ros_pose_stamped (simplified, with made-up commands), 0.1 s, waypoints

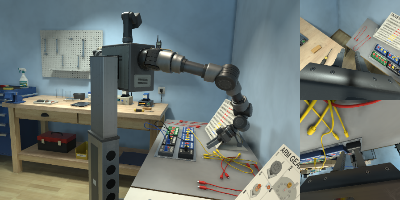R 287 -490 82, -45 59 -67, -79 -61 0, 29. L 474 366 426, 64 -29 -71, -42 -91 0, 32. Base. Camera -670 -1163 513, 61 78 -16, 79 -61 3
right_pose: {position: {x: 0.2872, y: -0.4896, z: 0.0819}, orientation: {x: -0.821, y: 0.402, z: 0.363, w: 0.180}}
right_gripper: {position: 0.0292}
left_pose: {position: {x: 0.4739, y: 0.3658, z: 0.4255}, orientation: {x: 0.902, y: -0.197, z: 0.374, w: 0.081}}
left_gripper: {position: 0.0323}
base: {forward: 0.0000, left: 0.0000, turn_left: 0.000}

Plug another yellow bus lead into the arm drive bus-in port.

right_pose: {position: {x: 0.2864, y: -0.4868, z: 0.0566}, orientation: {x: -0.822, y: 0.403, z: 0.360, w: 0.179}}
left_pose: {position: {x: 0.4739, y: 0.3665, z: 0.4258}, orientation: {x: 0.904, y: -0.193, z: 0.374, w: 0.079}}
base: {forward: 0.0011, left: 0.0000, turn_left: 0.001}
